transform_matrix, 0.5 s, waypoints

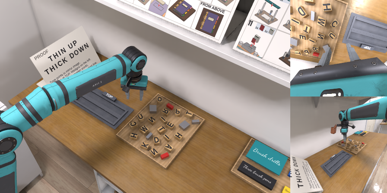R 742 -221 148, -1 0 -100, -40 92 0, 49. Base. Camera 13 -717 1137, 57 34 -75, 52 -85 1
matrix: -0.918 -0.397 -0.007 0.742 -0.397 0.918 0.002 -0.221 0.006 0.005 -1.000 0.148; gripper: 0.049
base: 0.000 0.000 0.000

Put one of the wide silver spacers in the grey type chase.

matrix: -0.852 -0.524 -0.001 0.806 -0.524 0.852 -0.002 -0.268 0.002 -0.001 -1.000 0.082; gripper: 0.046
